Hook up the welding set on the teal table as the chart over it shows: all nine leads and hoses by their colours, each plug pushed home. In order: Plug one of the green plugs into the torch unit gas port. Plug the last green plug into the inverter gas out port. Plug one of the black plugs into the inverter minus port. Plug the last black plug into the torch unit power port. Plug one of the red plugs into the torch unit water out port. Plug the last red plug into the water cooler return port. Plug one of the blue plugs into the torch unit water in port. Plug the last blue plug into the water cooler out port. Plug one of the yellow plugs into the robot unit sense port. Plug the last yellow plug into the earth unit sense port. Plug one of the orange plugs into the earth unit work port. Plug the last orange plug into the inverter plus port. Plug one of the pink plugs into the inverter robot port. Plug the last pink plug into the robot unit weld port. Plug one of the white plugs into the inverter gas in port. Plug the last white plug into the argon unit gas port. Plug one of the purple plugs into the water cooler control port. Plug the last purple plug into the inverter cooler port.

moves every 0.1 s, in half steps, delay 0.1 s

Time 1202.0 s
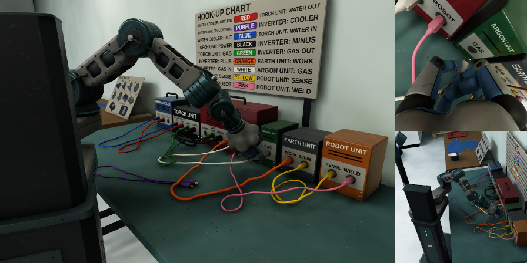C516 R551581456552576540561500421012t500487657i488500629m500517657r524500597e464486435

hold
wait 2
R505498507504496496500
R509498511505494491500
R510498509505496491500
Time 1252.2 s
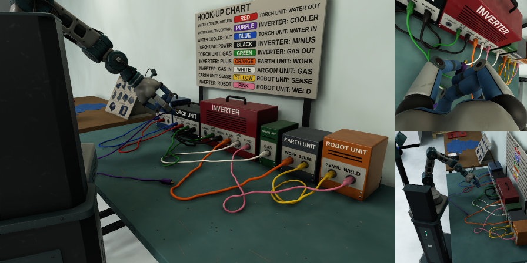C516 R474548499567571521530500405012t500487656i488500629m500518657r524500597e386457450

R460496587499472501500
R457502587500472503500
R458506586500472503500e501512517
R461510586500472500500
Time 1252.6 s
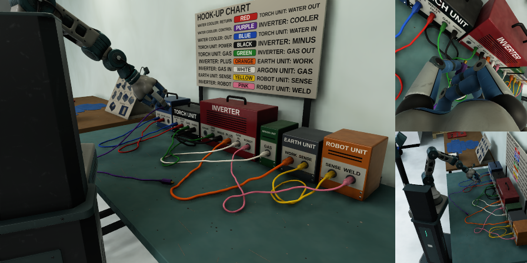C516 R465547517561572533548500412012t500487656i488500629m500518657r524500597e385458454

R461516586500472500500
R464520586500474503500
R470522585500478503500
R471524584
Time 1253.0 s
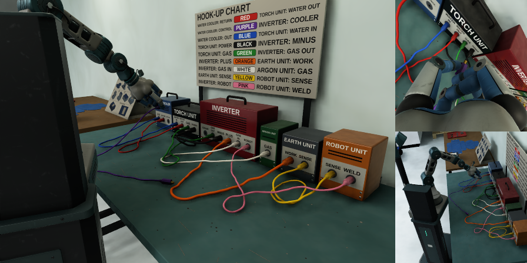C516 R456551538552573544565500424012t500487656i488500629m500518657r524500597e387462462

R471528584499496501500
R470532585499500501500
R470536585497502503500
R469540583497504503500
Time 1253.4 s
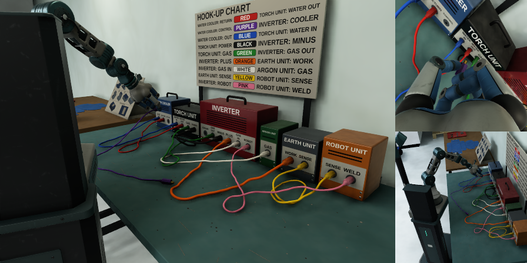C516 R451557553551574544566499425012t500487656i488500629m500518657r524500597e388467472

R474544581497504503500
R479550578499504504500
R486554576499504504500
R494554567497504503500
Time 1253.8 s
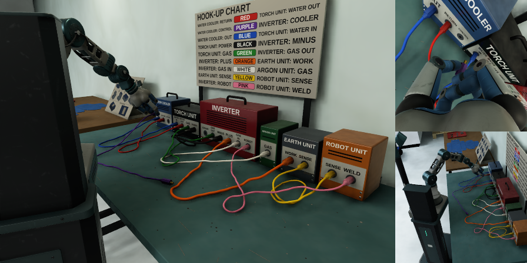C516 R446567570550577540564500423012t500487656i488500629m500518657r524500597e389477487

R502552555
R509546541500502503500
R514540529e514544529
R515532519
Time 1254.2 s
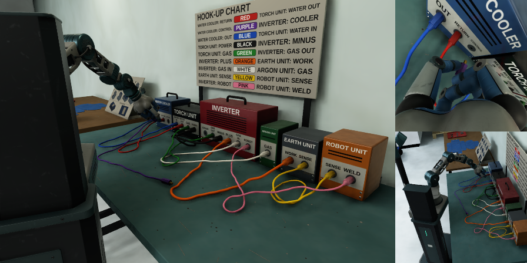C516 R446577581549579538562499421012t500487656i488500629m500518657r524500597e391488499

R511524512500500500500
hold
R503504503
hold
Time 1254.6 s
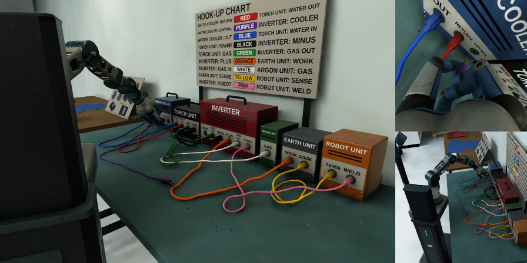C516 R448581583549579538561499421012t500487656i488500629m500518657r524500597e393493502

hold
hold
hold
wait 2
R509500505501508499500
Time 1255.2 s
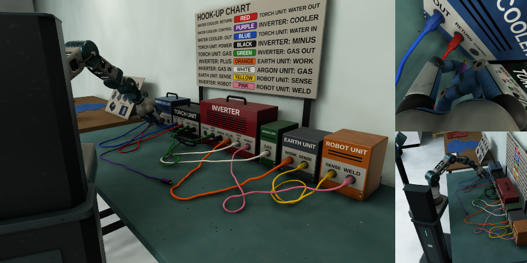C516 R448581583549579538562500421012t500487656i488500629m500518657r524500597e393493502

R518498513501514499500
R519500514500516497500
R518500513501514496500
R512500511501510499500
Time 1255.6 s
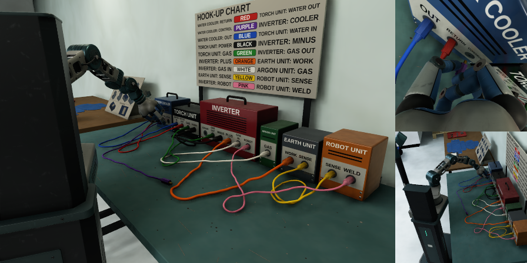C516 R452581586554577533553499415012t500487656i488500629m500518657r524500597e394498506

R510498509501506499500
hold
R501500501
hold
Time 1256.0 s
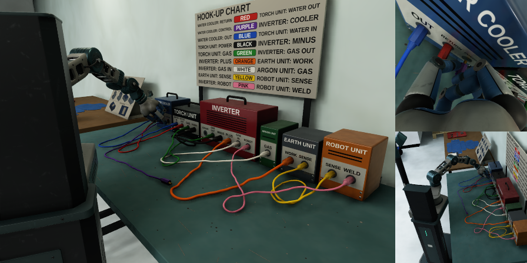C516 R453581587555577532551499414012t500487656i488500629m500518657r524500597e395500507

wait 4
R501500501
R504500504
R507500507
R507500507
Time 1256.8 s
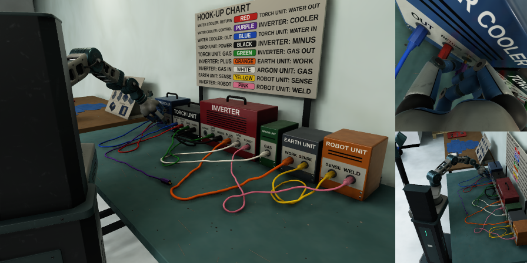C516 R454581587555577532551499414012t500487656i488500629m500518657r524500597e395500508

hold
R504500501
hold
hold
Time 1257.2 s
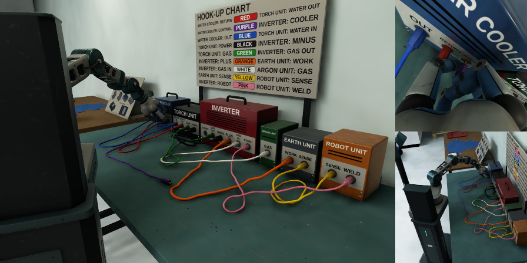C516 R454581588555577532551499414012t500488656i488500629m500518657r524500597e395500508

R506500502
R507500504
hold
R506498502
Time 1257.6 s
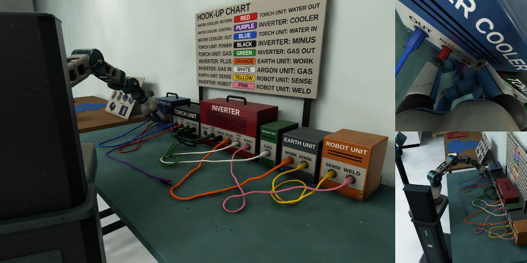C516 R455581588555577532551499414012t500488656i488500629m500518657r524500597e396501508

R506498502
hold
hold
R509500505
R510500506
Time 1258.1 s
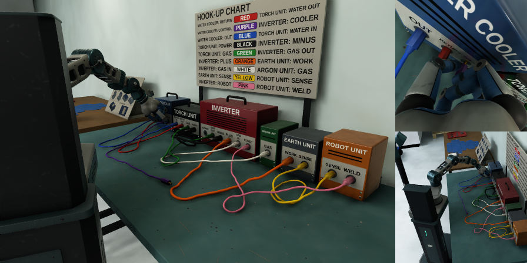C516 R455581588555577532551499414012t500488656i488500629m500518657r524500597e396501508

hold
R509498502
hold
hold
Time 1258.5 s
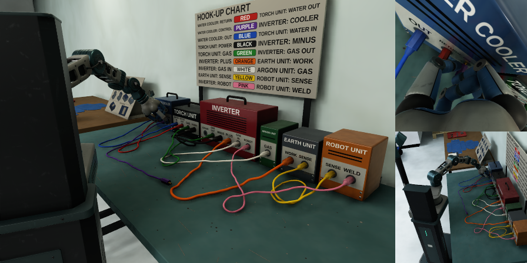C516 R455581589555577532551499414011t500488656i488500629m500519658r524500597e396501509

R510498504
R512498505
hold
R512500505
hold
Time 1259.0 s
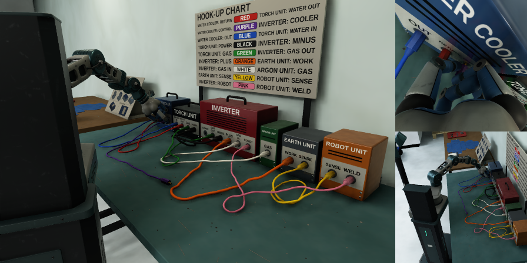C516 R455581589555577532551499414011t500489655i488500629m500519658r524500597e397501509

hold
Rt500497503
R510498501t500494505
R506498500t500494505
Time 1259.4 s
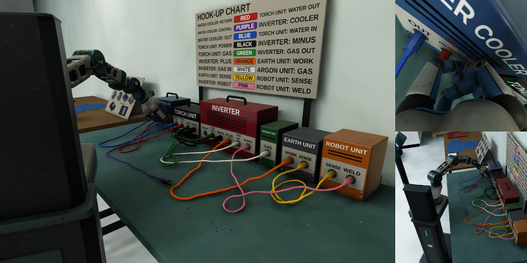C516 R455581589555577532551499414013t500486657i487500628m500518657r524500597e397501509

R503500500t500497503i501500501m500491496
Rt500500501m500491496
R503500503t500503498i500500499
Rt500503496i499500499
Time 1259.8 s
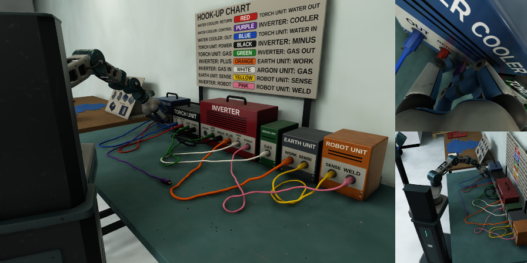C516 R456581589555577532551499414013t500483661i488500629m500515656r523500597e396501509

Rt500501496
Rt500503496m500492496
Rt500508494
R500500500t500511495i500500501
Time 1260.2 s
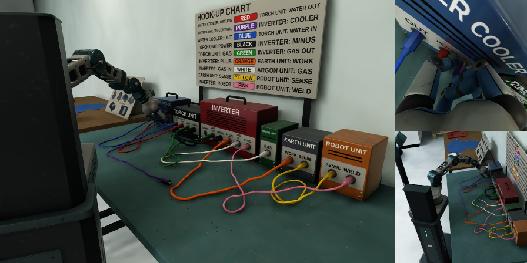C516 R456581589555577532551499414013t500483658i487500628m500515656r523500597e397501509

Rt500514495
Rt500510499
Rt500508500i500500499
hold
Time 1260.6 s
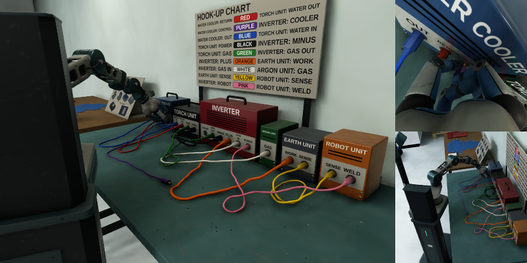C516 R456581589555577532551499414012t500486657i488500629m500517657r523500597e396501509

hold
Rt500492499m500505500
R504496498
Rt500493499m500505500
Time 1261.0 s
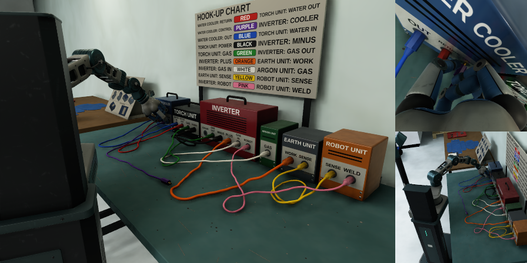C516 R455581589555577532551499414014t500485659i488500628m500518657r523500597e396501509

Rt500491499m500504500
Rt500494500m500501500
R499504501m500499500
Rt500497502
